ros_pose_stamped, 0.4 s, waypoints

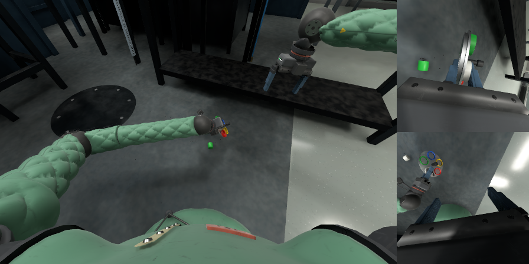R 631 -326 452, -10 10 -99, 0 -99 -10, 110. L 668 -116 173, 53 -49 -70, 2 -81 58, 22. Base. Head 0 52. Camera 128 -1 826, 61 0 -79, 0 -100 0
right_pose: {position: {x: 0.6311, y: -0.3259, z: 0.4518}, orientation: {x: -0.997, y: -0.001, z: 0.050, w: 0.052}}
right_gripper: {position: 0.1100}
left_pose: {position: {x: 0.6676, y: -0.1160, z: 0.1732}, orientation: {x: 0.916, y: 0.093, z: 0.258, w: 0.293}}
left_gripper: {position: 0.0218}
base: {forward: 0.0000, left: 0.0000, turn_left: 0.000}
head: {pan: -0.002, tilt: 0.909}

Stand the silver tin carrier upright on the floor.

right_pose: {position: {x: 0.6771, y: -0.2722, z: 0.3746}, orientation: {x: -0.993, y: -0.001, z: 0.081, w: 0.089}}
left_pose: {position: {x: 0.6655, y: -0.1204, z: 0.1742}, orientation: {x: 0.865, y: 0.195, z: 0.246, w: 0.393}}
left_gripper: {position: 0.0000}
base: {forward: 0.0005, left: 0.0000, turn_left: 0.000}
head: {pan: -0.003, tilt: 0.910}
